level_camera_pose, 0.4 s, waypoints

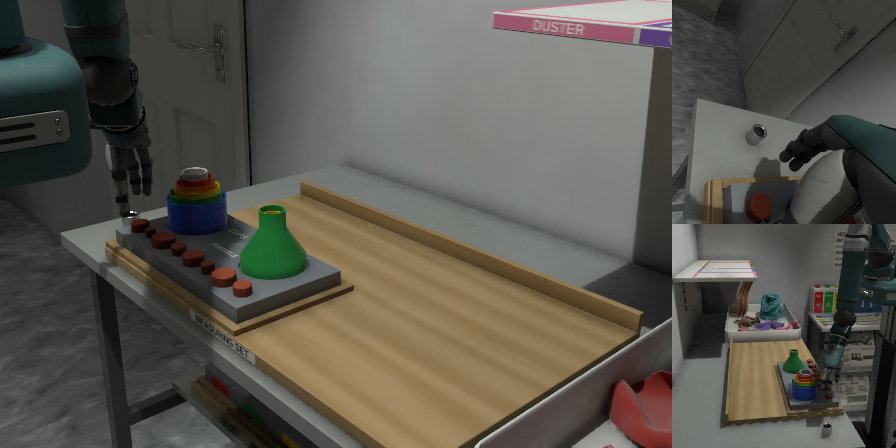R -308 373 1053, -1 100 2, 1 -2 100, 74, tips 15 3 125, 21 92 126, 4 92 126. Base. Camera 477, 0 37 93, 100 -1 0
R423593513499600502501498600074t500500500i500500500m500500500 B500500500

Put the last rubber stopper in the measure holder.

R423582511499600502501498600096t500484498i500513498m500514500 B501500500
